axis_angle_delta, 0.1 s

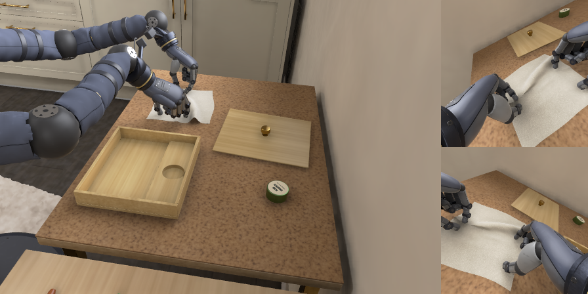R 631 179 14, 6 27 -96, 97 -23 0, 39, tips 16 10 124, 15 84 125, 6 44 74, -10 41 66, -21 39 59. L 671 320 12, -9 -26 -96, -94 33 0, 2, tips 17 -34 122, 17 -57 123, 6 -44 67, -10 -40 59, -21 -40 54. Base. Camera 619 -695 557, 14 78 -61, 99 -14 5

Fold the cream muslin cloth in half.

right position: -0.2 0.2 -0.5; rotation: -0.85 -0.01 0.53 0.3; gripper: 3.9; thumb: -0.4 -0.1 0.0; index: 0.0 -0.3 0.1; middle: 0.0 0.0 0.0; ring: 0.0 0.0 0.0; little: 0.0 0.1 0.0
left position: 0.0 0.0 -0.3; rotation: -0.06 1.00 -0.05 0.1; gripper: 0.7; thumb: -0.2 0.4 0.2; index: -0.1 -0.3 0.2; middle: 0.0 0.0 -0.1; ring: 0.0 -0.1 -0.1; little: 0.0 -0.1 -0.1
base: 0.0 0.0 0.0
